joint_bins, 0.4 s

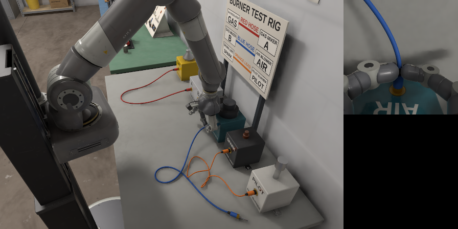R joints 7 43 5 111 -16 31 -84, 558 -20 62, -1 0 -100, 16 99 0, 2, tips 0 -15 158, 30 113 167, 0 10 160, -30 108 170. Torso joints 879. Base. Camera 60 -673 804, 34 69 -64, 89 -46 -2

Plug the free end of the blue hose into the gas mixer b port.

129 113 129 144 129 126 130 39 128 124 128 128 131 125 128 134 130 128 134 123 128 128 128 128
